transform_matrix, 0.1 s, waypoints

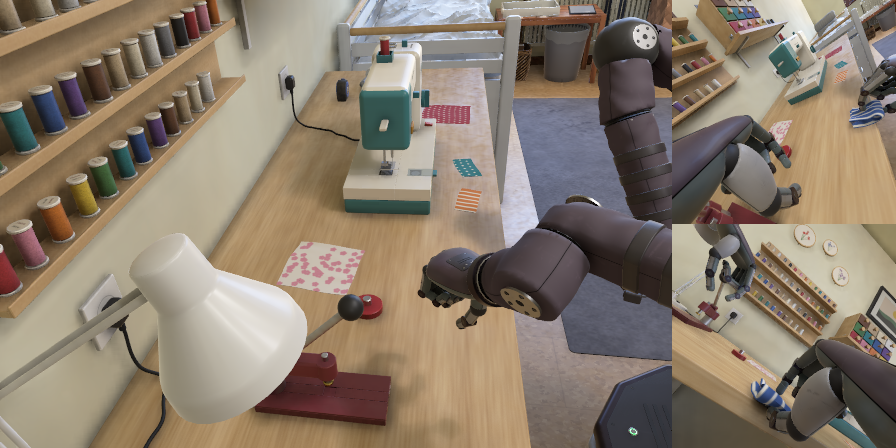R 551 20 19, 78 -3 -63, 63 -2 78, 8, tips 16 23 139, 15 57 141, 7 35 80, -9 32 70, -22 32 63. L 659 230 116, 15 -22 -96, -55 79 -26, 11, tips 15 -22 140, 16 -61 141, 7 -35 80, -9 -32 70, -22 -32 63. Camera 677 841 674, 20 -81 -55, -98 -19 -8
right matrix: 0.037 0.629 0.776 0.551 0.999 -0.023 -0.028 0.020 0.000 0.777 -0.630 0.019; gripper: 0.008; thumb: 0.016 0.023 0.139; index: 0.015 0.057 0.141; middle: 0.007 0.035 0.080; ring: -0.009 0.032 0.070; little: -0.022 0.032 0.063
left matrix: -0.821 -0.551 0.150 0.659 -0.571 0.792 -0.216 0.230 0.000 -0.263 -0.965 0.116; gripper: 0.011; thumb: 0.015 -0.022 0.140; index: 0.016 -0.061 0.141; middle: 0.007 -0.035 0.080; ring: -0.009 -0.032 0.070; little: -0.022 -0.032 0.063

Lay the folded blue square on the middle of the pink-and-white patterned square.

right matrix: 0.036 0.630 0.776 0.550 0.999 -0.022 -0.028 0.020 0.000 0.777 -0.630 0.017; gripper: 0.002; thumb: 0.016 0.027 0.139; index: 0.015 0.052 0.141; ring: -0.009 0.032 0.071; little: -0.021 0.032 0.062
left matrix: -0.821 -0.551 0.150 0.659 -0.571 0.792 -0.216 0.231 0.001 -0.263 -0.965 0.116; middle: 0.007 -0.035 0.079
